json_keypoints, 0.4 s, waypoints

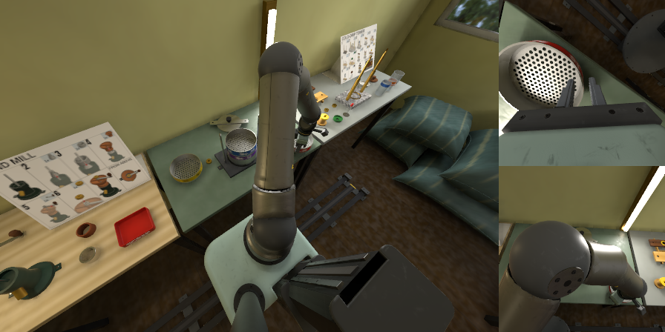R 303 -416 46, 0 0 -100, -64 77 0, 26. Camera -10 110 731, 45 -31 -84, -57 -82 0
{"arm": {"points": [302.9, -416.2, 166.0, 317.3, -433.5, 45.9, 287.9, -398.6, 46.0]}}

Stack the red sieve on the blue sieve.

{"arm": {"points": [301.7, -415.7, 155.3, 316.2, -433.2, 35.3, 286.9, -398.3, 35.3]}}
